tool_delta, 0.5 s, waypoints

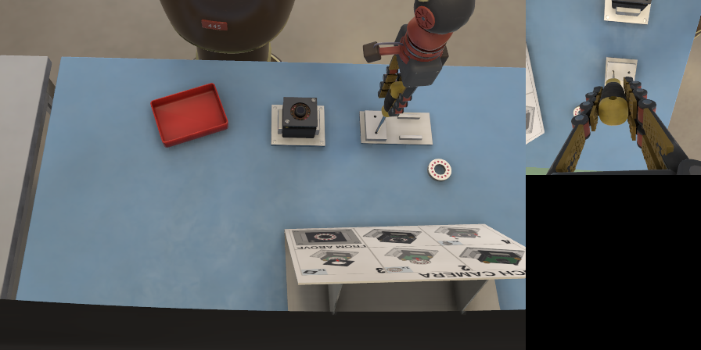R 265 862 482, 0 100 0, -11 0 99, 30. Base. Camera 1029, 1 94 35, 100 -1 0

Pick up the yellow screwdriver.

R504502474500500510470 B500500500
